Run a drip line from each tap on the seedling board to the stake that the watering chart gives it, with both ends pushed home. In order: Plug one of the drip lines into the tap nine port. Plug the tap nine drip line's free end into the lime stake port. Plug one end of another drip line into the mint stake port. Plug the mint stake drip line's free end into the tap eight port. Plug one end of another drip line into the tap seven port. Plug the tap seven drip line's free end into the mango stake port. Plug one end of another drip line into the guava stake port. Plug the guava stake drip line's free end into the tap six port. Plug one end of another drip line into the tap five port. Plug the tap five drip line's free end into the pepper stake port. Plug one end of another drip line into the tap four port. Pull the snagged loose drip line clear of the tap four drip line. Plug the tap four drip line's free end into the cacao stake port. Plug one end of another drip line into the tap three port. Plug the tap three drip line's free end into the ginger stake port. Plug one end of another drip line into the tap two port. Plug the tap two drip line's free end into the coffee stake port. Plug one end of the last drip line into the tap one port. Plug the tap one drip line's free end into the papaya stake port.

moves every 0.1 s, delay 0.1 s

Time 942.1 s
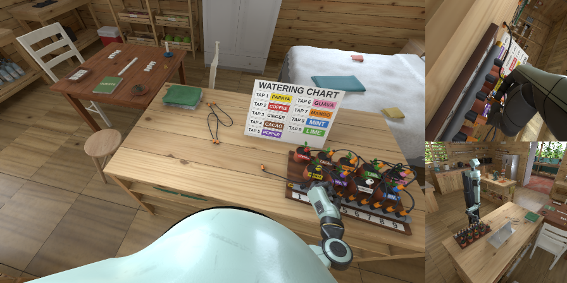C553 R617667317581520555444498583000t523542629i524567631m508554576r487552567e506667244

hold
hold
hold
hold
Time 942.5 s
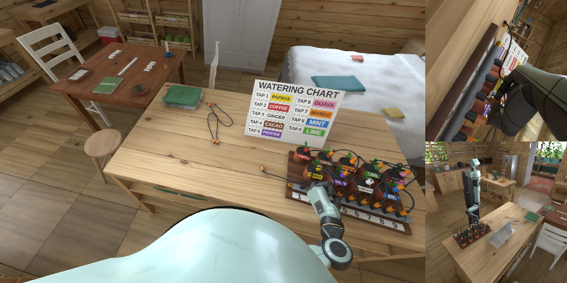C553 R617667317581520555444498583000t523542629i524567631m508554576r487552567e506667244

hold
hold
hold
hold
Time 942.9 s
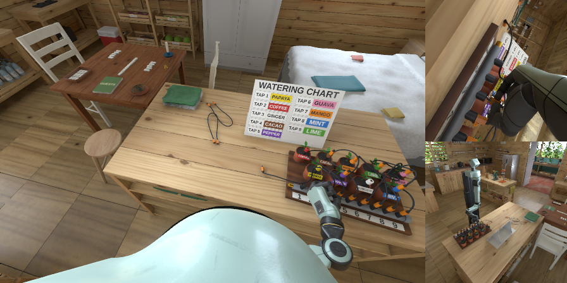C553 R617667317581520555444498583000t523542629i524567631m508554576r487552567e506667244

hold
R500501500
Rt500508496
R499502499
Ri501493497
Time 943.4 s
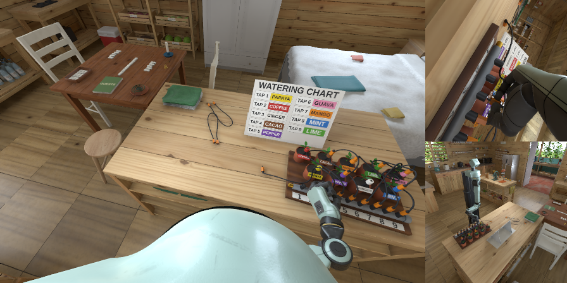C553 R617667317581520555444498583000t523542629i524567631m508554576r487552567e506667244

R500502499
hold
R500501500
R500502501
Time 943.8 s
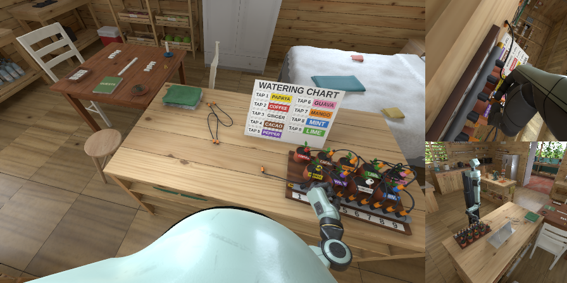C553 R617668316581520555444498583000t523542629i524567632m508554576r487552567e506667244

hold
R500502501
R500503500t501509496i501492496
R500503500t502510495i502491495
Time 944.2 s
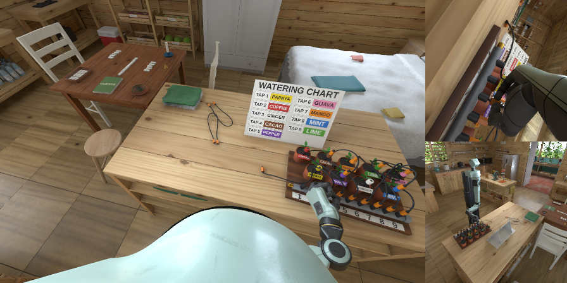C553 R617668317581520555444498583000t522542629i524567632m508554576r487552567e506667244

R500503500t502511494i502490494
R500503500t502512493i502488493
R500504500t503514493i503487493
Ri503487492
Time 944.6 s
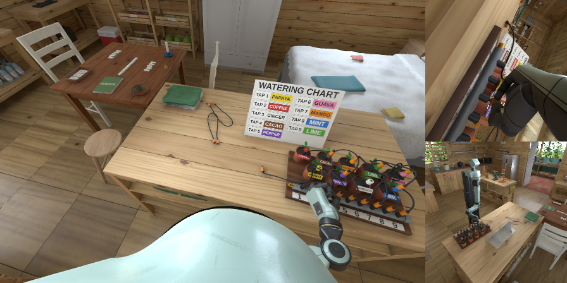C553 R617669317581520555444498583000t522542629i524567632m508554576r487552567e506667244

R500504501
R500505500i501486491
R500505499
hold
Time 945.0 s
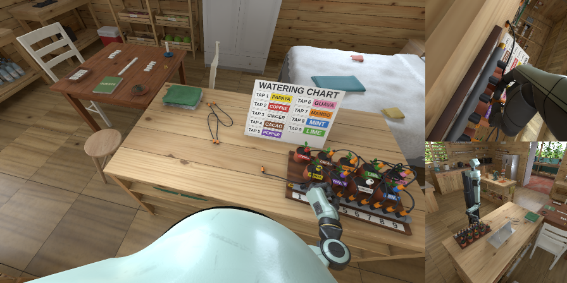C553 R617669317581520555444498583000t521542629i530568632m508554576r487552567e506667244

R500504499
hold
hold
R500506497
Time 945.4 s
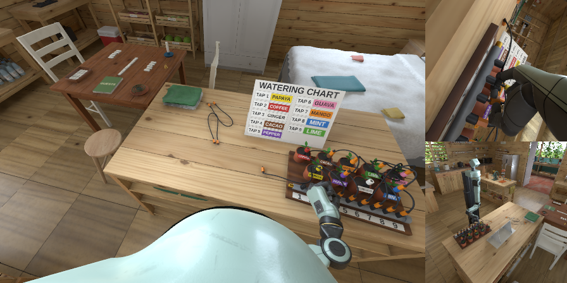C553 R617667318581520555445495583000t521543629i535567632m508554576r487552567e506667244

hold
hold
hold
hold
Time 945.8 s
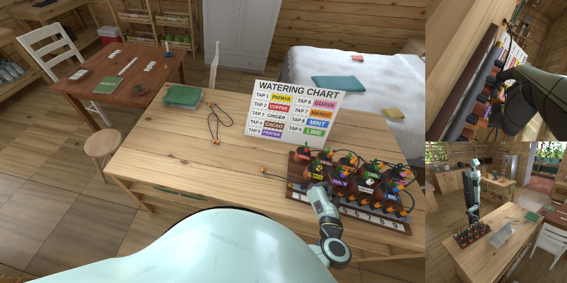C553 R617668318581520555444495583000t521543629i535567632m508554576r487552567e506667244

R501505497t503511493i493488492
R501504497t503510494i492490493
R501502498499500498500t503508496i493490494
R501499499i497490494
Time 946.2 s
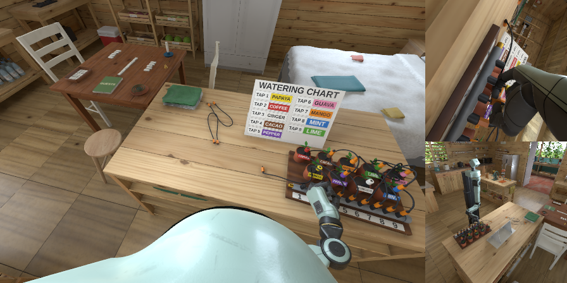C553 R617668317581520555444496583000t520543628i530568632m508554576r487552567e506667244

R500497500t503505498i500492496m500500499
R500497501t502506497
R500498501t501504498i501494497
Rt501503498i501495497m500500502r500499501
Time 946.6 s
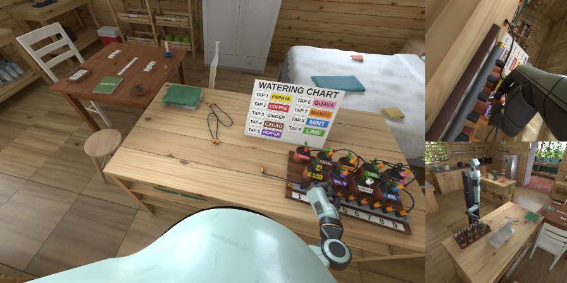C553 R617668317581520555444497583000t521541629i525567632m508554575r487552567e506667244

R500499499r500499502
R500499500m500499503
Rr500499502
R500500500
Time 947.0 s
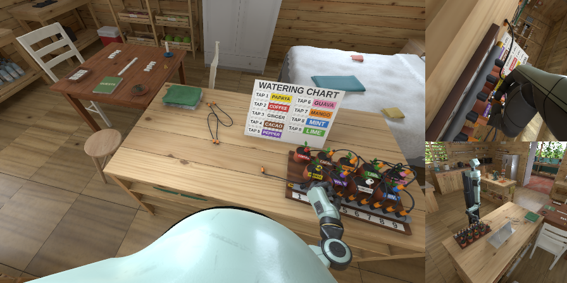C553 R617667317581520555444497583001t521540629i525567631m508554577r487551569e506667244

hold
hold
hold
R500500500499500500500t501505498m500500501
R499500500498500501500
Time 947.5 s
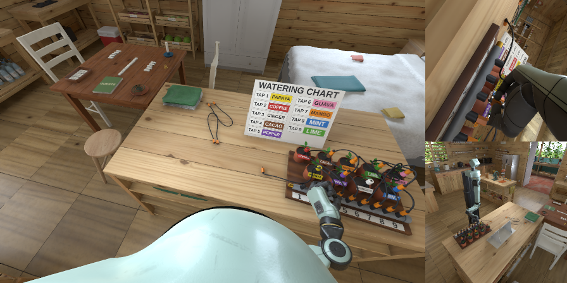C553 R617667317581520555444497583000t521540629i525567631m508553578r487550570e506667244

R499500500498500501500m500501500
R500501500497500501500r500501500
hold
R500501500499500501500
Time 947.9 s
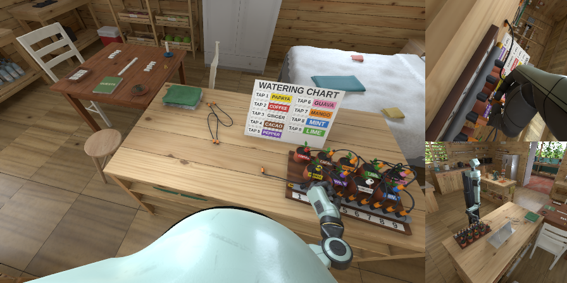C553 R616667317581523554444500583001t521540629i525567631m508554579r487550570e506667244

R500501500499500501500
hold
R500501500
R500502500
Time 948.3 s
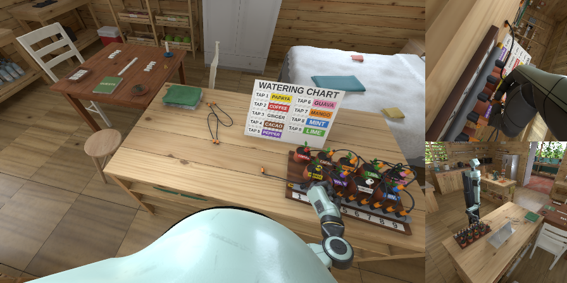C553 R616668317581524554444500583001t521540629i525567631m508554579r487551570e507667244

hold
R500501500
R500501500
R500502500
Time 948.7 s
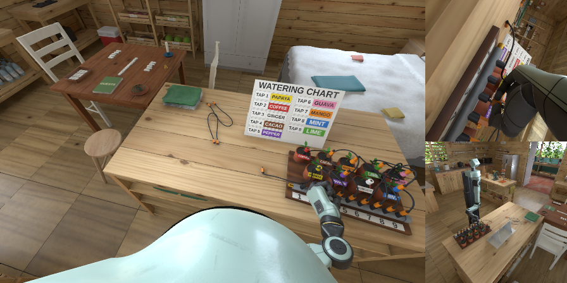C553 R617668317581524554444500583001t521540629i525567631m508554579r487551570e507667244

R501502500
R501502500
R500502500i501494497m500500499r500500499
R500500500t500506498i501493497m500500498
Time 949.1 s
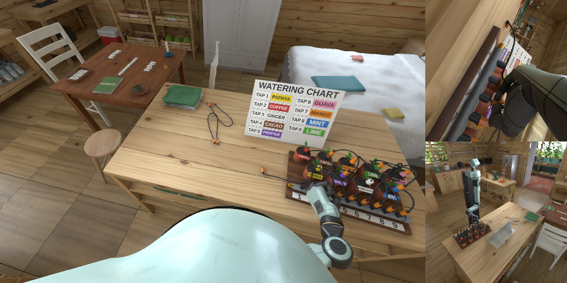C553 R617669317581524554444500583001t520541629i525567631m508554579r487551570e507667244

Rt500507497i501493496r500500498
hold
Rm500500499
hold
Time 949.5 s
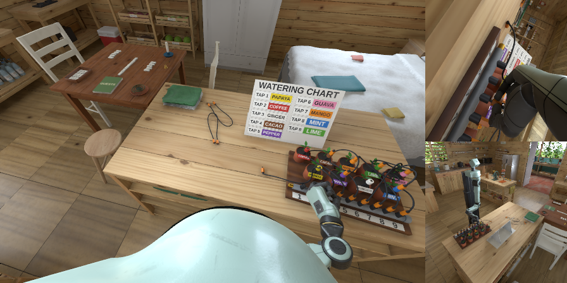C553 R616669317581524554444500583001t520541629i524567631m508554577r487551568e507667244

hold
Rt501505498i501494497r499501499
R500500500i501495497r499501500
hold
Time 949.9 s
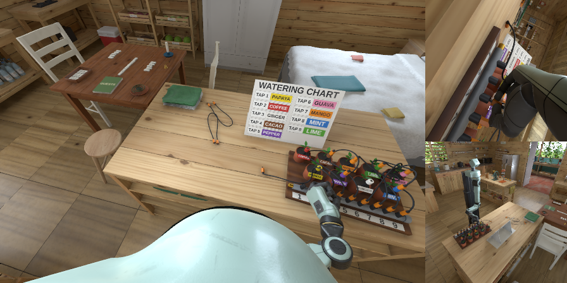C553 R616669317581524554444500583001t520541629i524567631m509554576r486551568e507667244

R499501501m500500501r500500501
hold
hold
R500502500
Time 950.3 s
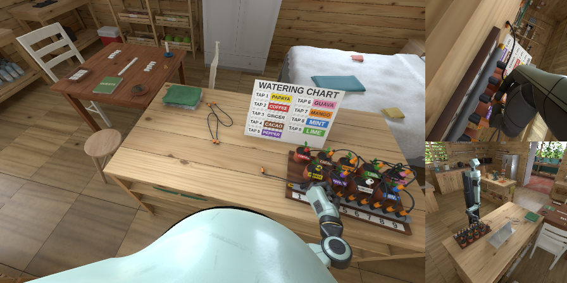C553 R616669317581524554444500583001t520540629i525567631m508554577r486552568e506667244

R500503500t501506498i501494497
Rt501507497i501493496m500500499
Ri502492496
R500503500t502508496i502491495r500500499
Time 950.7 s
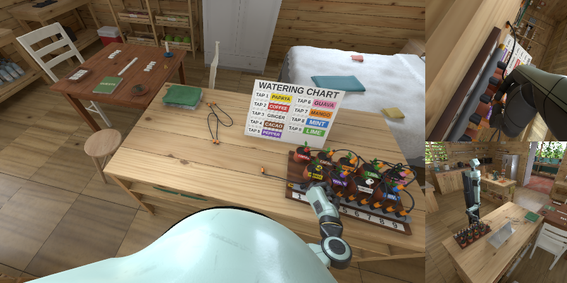C553 R616669317581524554444500583001t519540629i524567631m508554577r486552568e506667244

Rt501509496
R500503500t502510496i502490495
R500503500
R500503500t502510496
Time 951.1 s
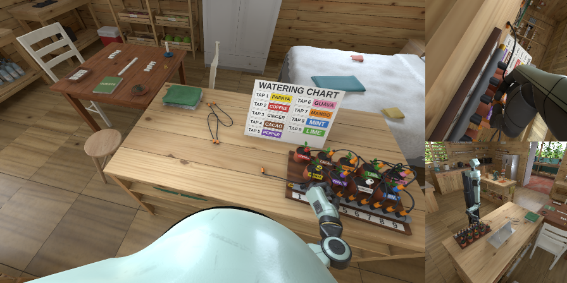C553 R616670317581524554444500583001t518541629i525567631m509554576r486552567e506667244

hold
hold
hold
R501502499501500501500
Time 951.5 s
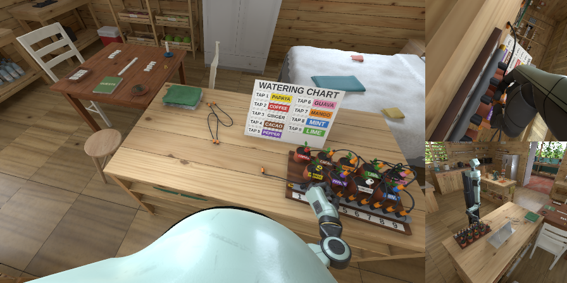C553 R616670317581524554444500583000t518541629i526567632m509554576r486552567e506667244

R501502499503500502500t502510495i500490494
R501502499504500503500
R501502499504500503500
R501502500504500503500i503489493
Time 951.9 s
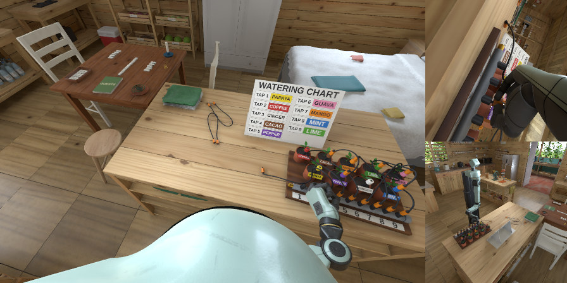C553 R616670317580524555444495583000t517541629i524567632m509554576r486552567e506667244

R501502500504500503500
R501502500503500502500
R501503499i500490494
R501503499
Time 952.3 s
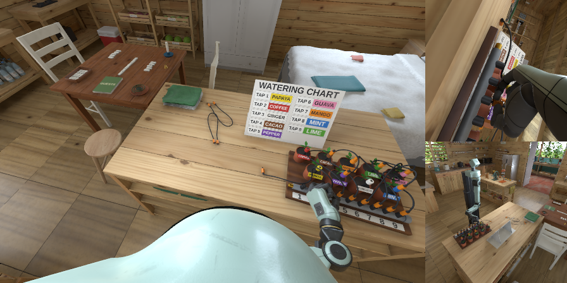C553 R617670317579524556445489582000t517541628i527567631m509554576r486552567e507667244

hold
hold
hold
hold
R501503500
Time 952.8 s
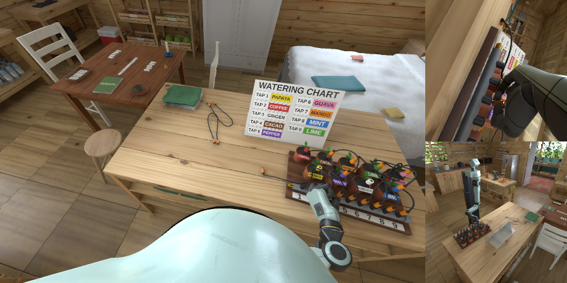C553 R617670317579524556445489582000t516541628i526567631m509554576r486552567e507667244

hold
R500504500
hold
R501504500
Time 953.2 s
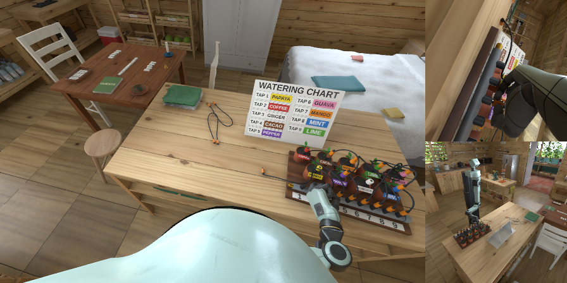C553 R617670317579524556445489582000t516541628i526567631m509554576r486552567e507667244

R501505500
hold
R500505499
hold
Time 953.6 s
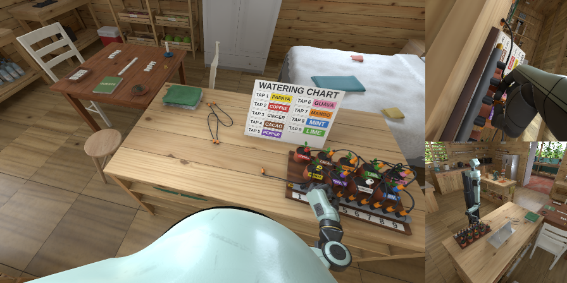C553 R617671317579524556445489582000t516542628i526567631m509554576r486552567e507667244

R501505500
hold
hold
hold
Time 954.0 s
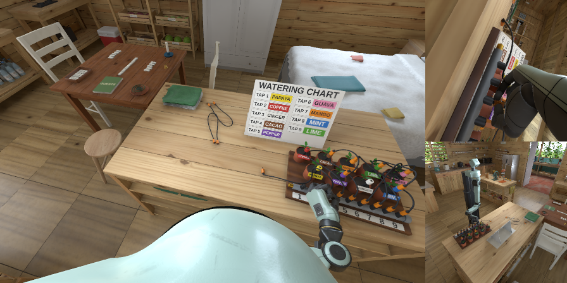C553 R617671317579524556445489582000t515542628i526567632m509554576r486552567e507667244

hold
R500503500t502505498i500494497
R500502500t500500499i500499500
R501501500t500499500i500501500
R501499500
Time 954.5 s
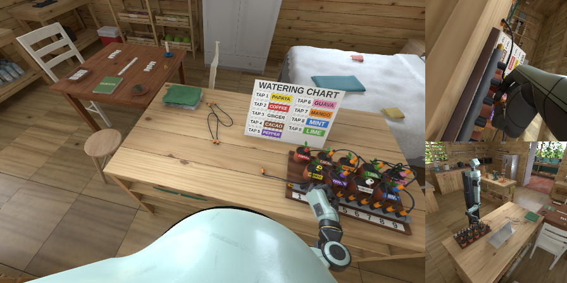C553 R616671317579524556445489582000t515541628i525568632m509554576r486552567e506667244

Rt500499500i500501500
Rt500498500i500502500
Rt501494500i500506499m500500501r500500501
Rt504492501i499511499m500499506r500498505
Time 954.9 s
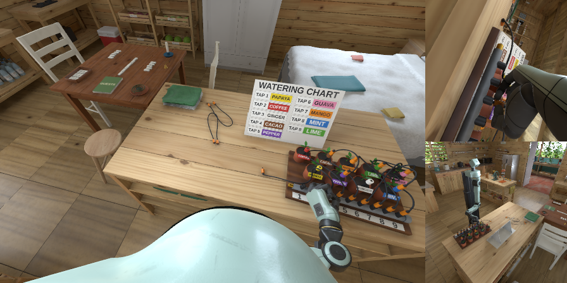C553 R617671316579524556445489583003t515540628i525570632m509554576r486552567e506667244

Rt505494501i498509499m500500507r500499506
Rt505498501i499504500m499500507r500499506
Rt503501500i499500500m499500507r500499506
Rm500499506r501499505
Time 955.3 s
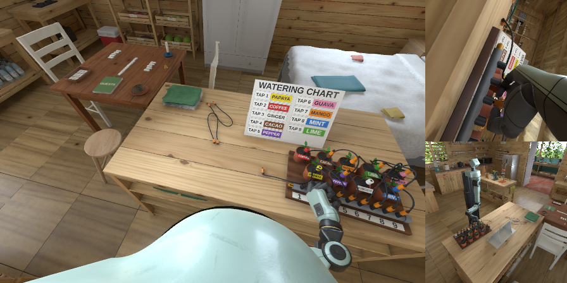C553 R617671316579524556445489583014t521533629i524579631m508553584r486550574e507667244

Rt501501500r501498504
R500499500500500501500m500500502r500499503
R500498500499500502500
R500496501497500503500
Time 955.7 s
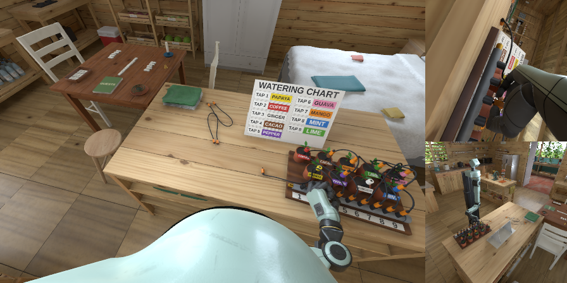C553 R617671316579525556445489583012t522534629i523579631m508552589r487548579e507667244

R501496502496499505500
R501495502495499506500
R502494502494499506500
R501495501493499507500
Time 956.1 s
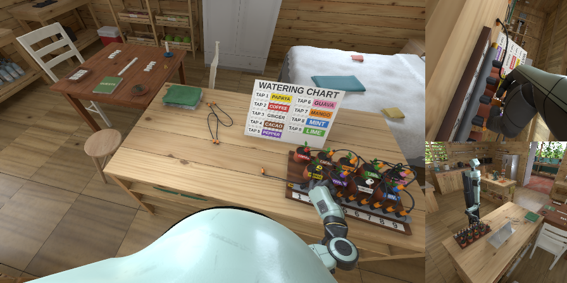C553 R617669317576534555445490583012t522534629i523579631m508553589r486548580e510667244

R501495501493499507500
R501495501494499507500
R501496501494499507500
R501497501494499507500
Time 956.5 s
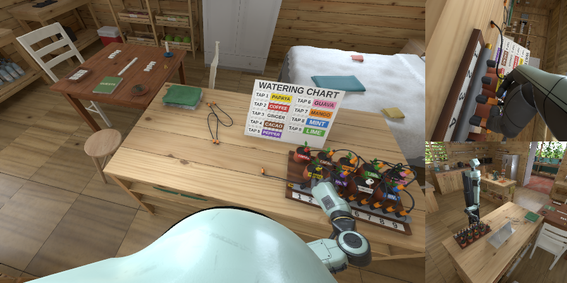C553 R617668317571547552445492583012t522534629i523579631m508553589r486548580e516666246

R501497501494499507500
R501496501493499507500
R501496501493499507500r501500500
R501497500495500506500
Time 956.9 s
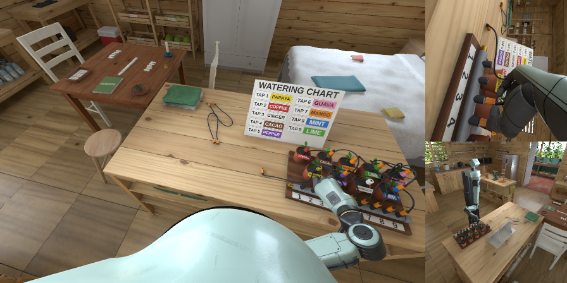C553 R617667318565559548444495583012t522534629i523579631m508553589r486548580e522665248

R501497500496500505500
R501498501497499504500
R501499501497499502500
R500500500498500501500
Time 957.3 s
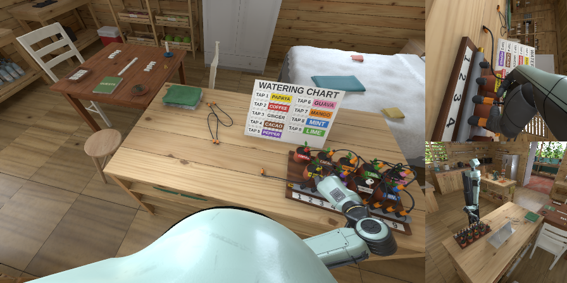C553 R618666318560566544444496583012t522535629i523579631m508553589r487548580e528663249

Rr499500500
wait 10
Rr501500500
hold
hold
hold
hold
hold
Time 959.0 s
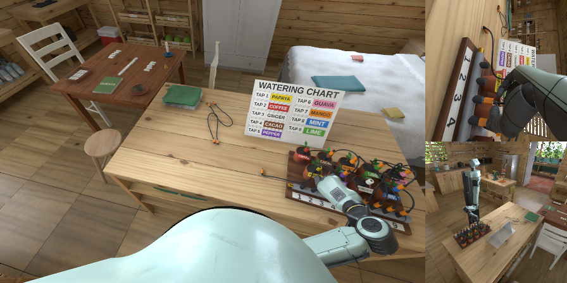C553 R618666318560567544444496583012t522535629i523579631m508553589r486548580e529663250

Rr499500500
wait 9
Rr501500500
hold
hold
hold
hold
hold
Rr499500500
hold
hold
hold
hold
hold
Rr500500501
hold
hold
hold
hold
Rr501500500
hold
Rr501500499
hold
Rr500500499
hold
Rr499500500
hold
hold
hold
hold
hold
Rr500500501
hold
hold
hold
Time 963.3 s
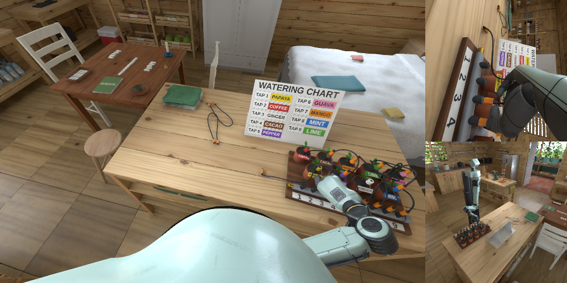C553 R618666318560567544444496583012t522535629i523579631m508553589r486548579e529663250

hold
hold
hold
hold
hold
Rr500500499
hold
hold
hold
hold
hold
hold
Rr501500501
hold
hold
hold
Rr499500500
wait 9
Rr500500499
hold
hold
hold
hold
hold
Rr500500501
hold
hold
hold
R500499500t500501500i500498500
Rt500504500i501495500
R500498500
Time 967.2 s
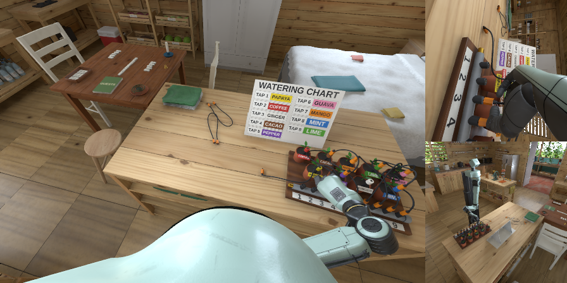C553 R618666318560567544444496583011t522535629i523578631m508553589r486548580e529663250

R500498499i501495500
Rt500502500i500495500
Ri500495500
Rt500502500i500495500
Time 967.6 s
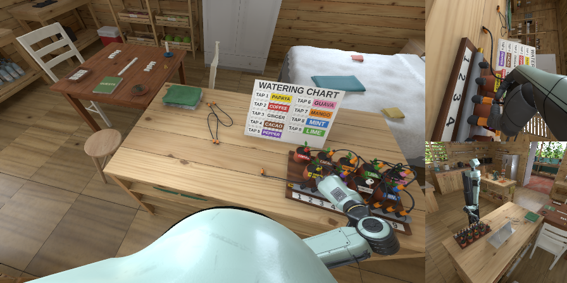C553 R618666317560567544444496583004t522539629i524572631m508553589r486548580e529663250

Rt500503500i501495500
Rt500504500i501495500
Rt500504500i501495500
Rt500504500i501495499
